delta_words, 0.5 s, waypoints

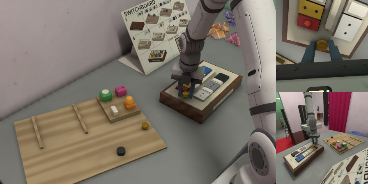R 175 711 880, 0 100 0, 94 0 -33, 31. Base. Camera 788, -1 62 78, 100 1 0

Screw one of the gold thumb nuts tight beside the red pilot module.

R up 1 cw 26 close 20 B500500500
